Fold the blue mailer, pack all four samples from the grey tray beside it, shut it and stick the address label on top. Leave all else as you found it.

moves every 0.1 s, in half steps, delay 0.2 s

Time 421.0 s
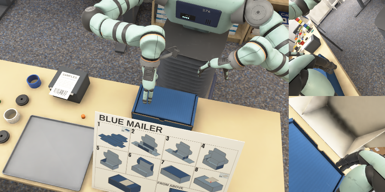C557 R510701386508596527477528407079t513494604i518585605m504585605e459673442 L570703403499600500597501477081t513510603i518411604m503410606e655697396

R418488526522502495500e472498531
R415490525522504495500
R411494526522504495500
R408494530522502495500
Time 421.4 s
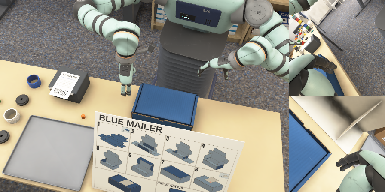C557 R492698392512590541477543413079t513494604i518585605m504585605e451670451 L570703403499600500597501477081t513510603i518411604m503410606e655697396

R405494533522502495500
R404492534522502495500
R405492533522502495500e490496517
R402496535522502495500
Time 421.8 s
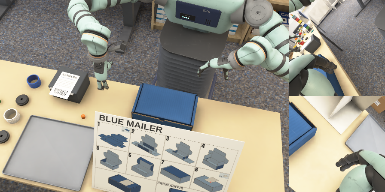C557 R471697399517582555477557421079t513494604i518585605m504585605e445668459 L570703403499600500597501477081t513510603i518411604m503410606e655697396

R405498533520502496500
R440498523513502499500
R482498510
hold
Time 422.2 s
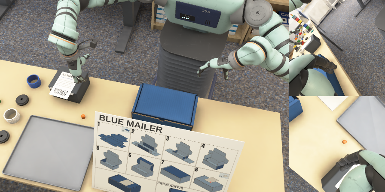C557 R451696406522572566479569431079t513494604i518585605m504585605e442666463 L570703403499600500597501477081t513510603i518411604m503410606e655697396

hold
hold
hold
B503499500
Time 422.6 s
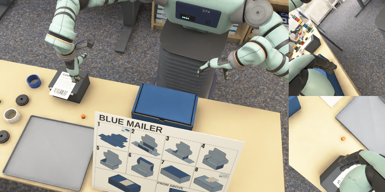C557 R450696406521571567478570432079t513494604i518585605m504585605e442665464 L570703403499600500597501477081t513510603i518411604m503410606e655697396

B513494500
B526488500
B538483501
B546480501
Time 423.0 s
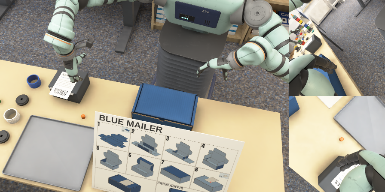C557 R448694404521572566478569432079t513494604i518585605m504585605e441665462 L568702401499600500597501477081t513510603i518411604m503410606e653697394

B549479500
B546480500
B539482501
R506490510 B529487501
